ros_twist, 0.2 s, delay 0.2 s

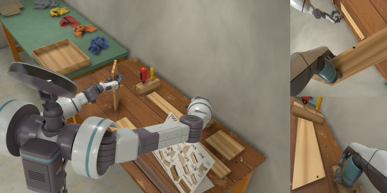R 896 -479 40, 7 1 -100, 98 18 7, 5, tips 24 40 133, 27 76 135, 9 54 93. L 857 88 275, 98 20 -2, -20 98 -1, 8, tips 21 -44 153, 30 -72 155, 6 -74 154. Base. Camera -617 -596 1500, 72 23 -66, 29 -96 -1

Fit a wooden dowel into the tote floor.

right_twist: {linear: {x: 0.000, y: 0.000, z: -0.014}, angular: {x: 0.00, y: 0.00, z: 0.00}}
right_gripper: {position: 0.005}
right_thumb: {thumb_x: 0.000, thumb_y: 0.000, thumb_z: 0.000}
right_index: {index_x: 0.000, index_y: 0.000, index_z: 0.000}
right_middle: {middle_x: 0.000, middle_y: 0.000, middle_z: 0.000}
left_twist: {linear: {x: 0.000, y: 0.000, z: 0.000}, angular: {x: 0.00, y: 0.00, z: 0.00}}
left_gripper: {position: 0.000}
left_thumb: {thumb_x: 0.000, thumb_y: 0.000, thumb_z: 0.000}
left_index: {index_x: 0.000, index_y: 0.000, index_z: 0.000}
left_middle: {middle_x: 0.000, middle_y: 0.000, middle_z: 0.000}
cmd_vel: {linear: {x: 0.000, y: 0.000}, angular: {z: 0.00}}
